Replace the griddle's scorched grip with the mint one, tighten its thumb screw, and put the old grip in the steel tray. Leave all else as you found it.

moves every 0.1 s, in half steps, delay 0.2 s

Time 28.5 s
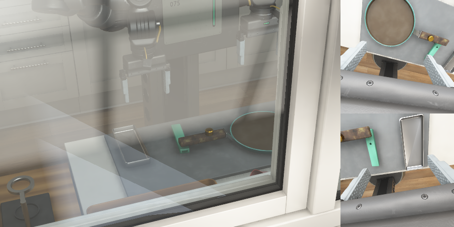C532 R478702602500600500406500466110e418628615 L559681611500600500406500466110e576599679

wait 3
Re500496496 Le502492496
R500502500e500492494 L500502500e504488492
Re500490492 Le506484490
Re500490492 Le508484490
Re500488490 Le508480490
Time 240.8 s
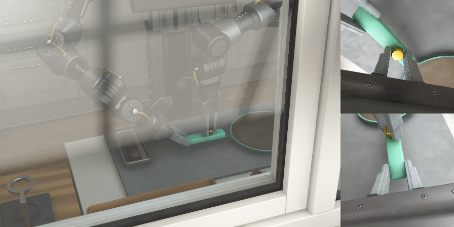C532 R505737596574564521527500404029e415677627 L522733601500600499563500578026e571648631

hold
L500500500500500500497
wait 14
L500500500500512500500
L500500500500542500500
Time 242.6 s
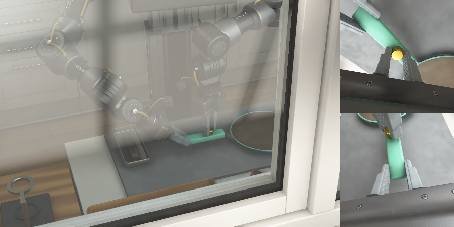C532 R505737596574564521527500404029e415677627 L522733601501600499563500578023e571648631

L500500500500570500500
L500500500500584500500
L500500500500588500500
L500500502500586500500
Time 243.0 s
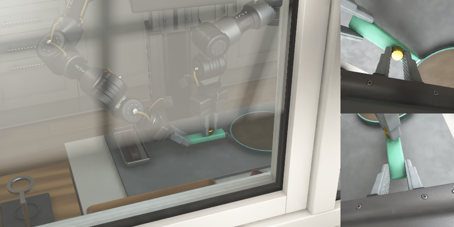C532 R505737596574564521527500404029e415677627 L522733601500600499580500560023e571647631

L500500502500586500500
L500500502500584500500
L500500502500584500500
L500500500500586500500
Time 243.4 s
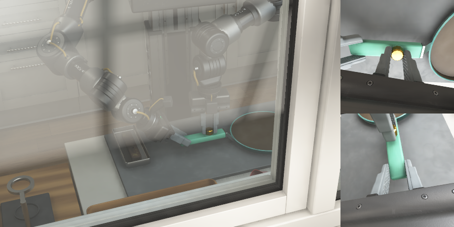C532 R505737596574564521527500404029e415677627 L522733601500600499600500503023e571643630

L498500500500586500500
L500500500500586500500
L500500500500586500500
L500500500500586500500
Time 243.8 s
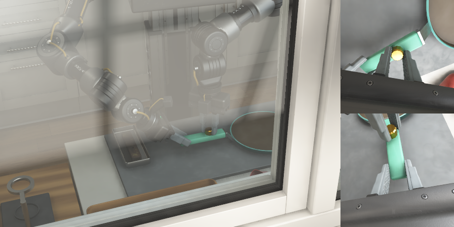C532 R505737596574564521527500404029e415677627 L522733601499600500584500446023e570639630

L500500500500584500500
L500500502500586500500
L500500502500584500500
L500500502500584500500
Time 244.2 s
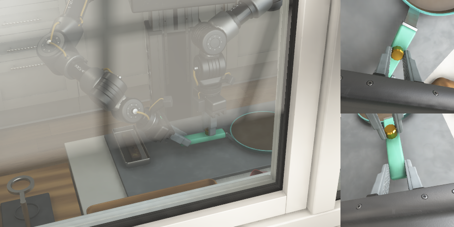C532 R505737596574564521527500404029e415677627 L522733601499600500539500408023e568635629

L500500500500584500500
L500500500500586500500
L500500500500586500500
L500500500500574500500
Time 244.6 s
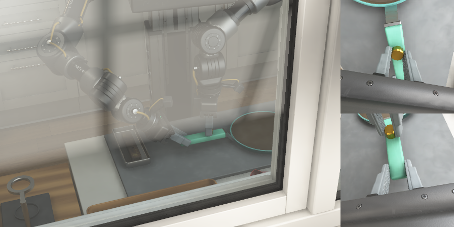C532 R505737596574564521527500404029e415677627 L522733601499600501481500402023e566630629

L500500500500542500500
L500500500500514500500
hold
hold
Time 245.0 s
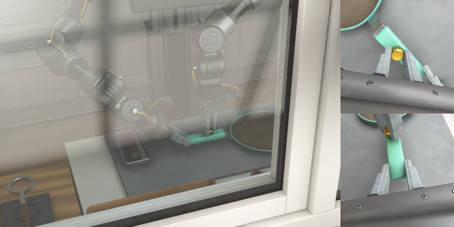C532 R505737596574564521527500404029e415677627 L522734601499600501438500422023e563627630

L500500500500500500513
hold
hold
hold
hold
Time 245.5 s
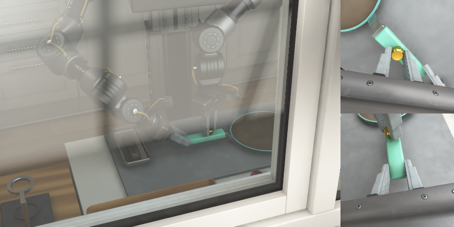C532 R505737596574564521527500404029e415677627 L522734601499600501437500422036e563627630

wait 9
L500500500500490500500
L500500500500466500500
L500500502500446500500
L500500502500436500500
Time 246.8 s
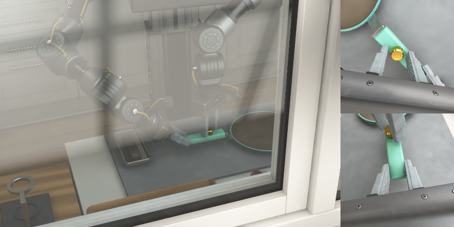C532 R505737596574564521527500404029e415677627 L522734601499600501439501421036e563627630

L500500500500434500500
L500498500500434500500
L500500500500434500500
L500500500500434500500
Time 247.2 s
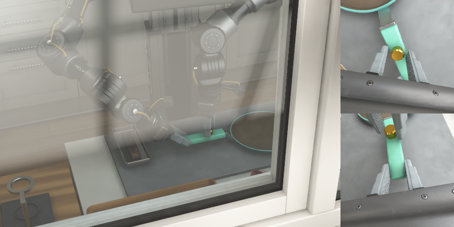C532 R505737596574564521527500404029e415677627 L522734601499600501476501403036e566630629

L500500500500434500500
L500500500500434500500
L500500500500434500500
L500500500500434500500
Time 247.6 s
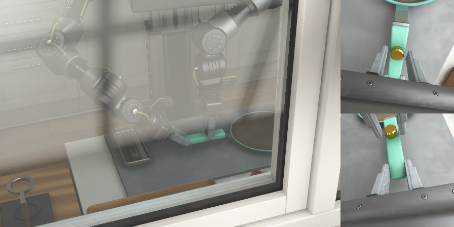C532 R505737596574564521527500404029e415677627 L522734601499600500522501402036e568634629

L500500500500434500500
L502498500500434500500
L500500502500434500500
L500500502500434498500
